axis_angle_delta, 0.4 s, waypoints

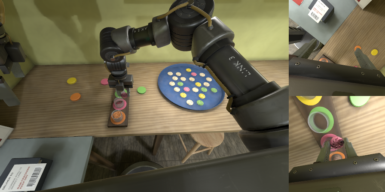R 515 41 85, 0 0 -100, -17 -98 0, 39. L 383 305 327, -11 28 -95, 93 36 0, 110. Base. Head -9 52. Camera 125 -11 544, 61 -9 -78, -15 -99 0

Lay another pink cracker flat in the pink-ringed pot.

right position: -1.9 3.6 -1.2; rotation: 0.99 0.13 0.09 0.3; gripper: 3.7
left position: 0.0 0.0 0.0
base: 0.0 0.0 0.0
